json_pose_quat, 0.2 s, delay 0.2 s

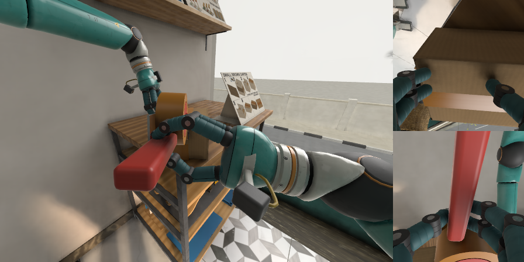R 371 84 171, 14 99 8, 5 -8 100, 16, tips 0 -18 145, 12 16 146, -12 13 146. L 620 183 133, -2 -35 -94, 100 6 -5, 68, tips 0 43 145, 12 -42 146, -12 -41 147. Base. Head 8 24. Camera 199 12 271, 91 13 -40, 14 -99 0
{"right": {"position": [0.371, 0.084, 0.171], "rotation": [0.028, 0.068, 0.676, 0.733], "gripper": 0.016, "thumb": [0.000, -0.018, 0.145], "index": [0.012, 0.016, 0.146], "middle": [-0.012, 0.013, 0.146]}, "left": {"position": [0.620, 0.183, 0.133], "rotation": [0.112, 0.670, 0.721, -0.138], "gripper": 0.068, "thumb": [0.000, 0.043, 0.145], "index": [0.012, -0.042, 0.146], "middle": [-0.012, -0.041, 0.147]}, "base": [0.000, 0.000, 0.000], "head": [0.139, 0.418]}

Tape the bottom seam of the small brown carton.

{"right": {"position": [0.364, 0.082, 0.132], "rotation": [0.100, -0.009, 0.660, 0.744], "gripper": 0.001, "thumb": [0.000, 0.006, 0.133], "index": [0.012, -0.005, 0.137], "middle": [-0.012, -0.007, 0.137]}, "left": {"position": [0.619, 0.184, 0.124], "rotation": [0.111, 0.670, 0.722, -0.135], "gripper": 0.073, "thumb": [0.000, 0.045, 0.145], "index": [0.012, -0.049, 0.147], "middle": [-0.012, -0.042, 0.147]}}
